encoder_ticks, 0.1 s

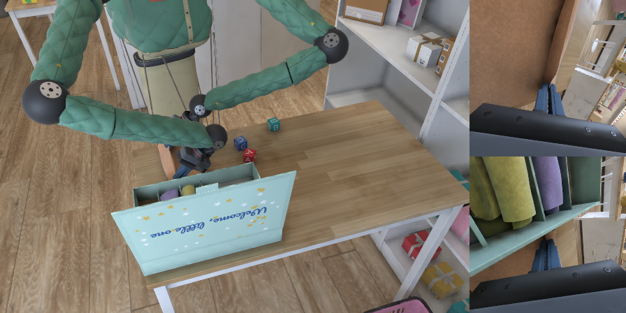R joints 77 28 -119 107 -109 105 97, 578 -183 29, -12 -69 -71, -11 -71 70, 3. L joints 69 24 -119 122 35 -29 112, 392 -159 28, -11 -69 -72, -11 -71 70, 4. Torso joints 835. Base. Camera 1492 -335 962, -67 28 -68, 42 91 -4
2925,2367,694,3267,813,3246,3151,3,2831,2319,689,3434,2448,1722,3325,4,835,0,0,2048

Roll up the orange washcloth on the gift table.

2921,2356,689,3256,813,3257,3155,0,2818,2330,693,3431,2429,1740,3322,2,836,0,0,2048
